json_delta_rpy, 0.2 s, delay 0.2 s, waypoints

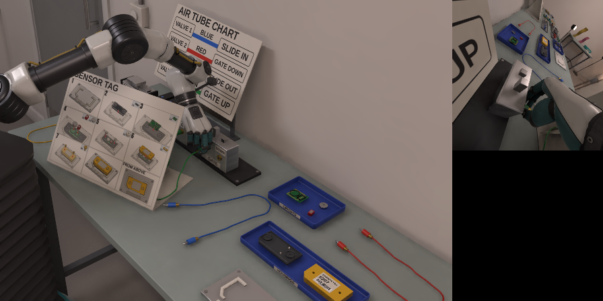R 427 -532 924, 0 -1 -100, -55 -83 0, 7, tips 12 36 123, 23 57 125, 5 58 125, -10 43 56, -22 42 51. Base. Camera -879 -1174 1858, 77 33 -54, 41 -91 4

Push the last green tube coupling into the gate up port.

{"arm": {"position": {"x": 1.3, "y": 0.1, "z": 1.3}, "rotation": {"roll": -0.1, "pitch": -0.7, "yaw": 1.9}, "grip": 0.00, "thumb": {"thumb_x": 6.2, "thumb_y": 20.3, "thumb_z": -8.2}, "index": {"index_x": -2.3, "index_y": -12.9, "index_z": -5.0}, "middle": {"middle_x": 0.1, "middle_y": -13.0, "middle_z": -6.9}, "ring": {"ring_x": 0.6, "ring_y": -1.2, "ring_z": 0.1}, "little": {"little_x": 1.3, "little_y": -1.7, "little_z": 1.5}}, "base": {"forward": 1.0, "left": 0.1, "turn_left": 0.0}}
